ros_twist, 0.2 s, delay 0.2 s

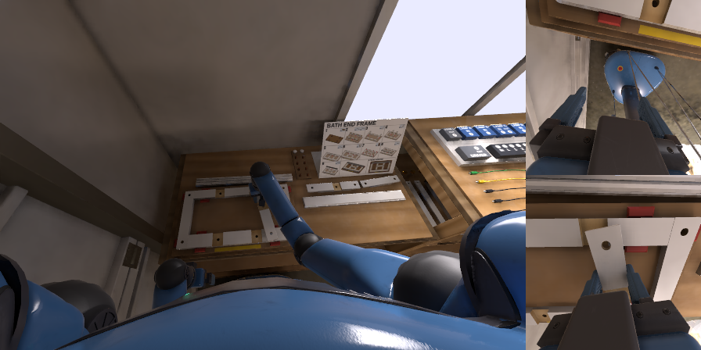R 505 -25 882, 0 -1 -100, 19 -98 1, 45. L 174 220 924, 0 0 -100, 0 -100 0, 94. Base. Head -4 56. Camera 101 -5 1682, 56 -4 -83, -7 -100 0

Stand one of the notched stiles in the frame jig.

right_twist: {linear: {x: 0.009, y: 0.027, z: -0.015}, angular: {x: 0.01, y: 0.00, z: -0.19}}
right_gripper: {position: 0.035}
left_twist: {linear: {x: 0.000, y: 0.000, z: 0.000}, angular: {x: 0.00, y: 0.00, z: 0.00}}
left_gripper: {position: 0.094}
cmd_vel: {linear: {x: 0.000, y: 0.000}, angular: {z: 0.00}}
head: {pan: 0.00, tilt: 0.00}
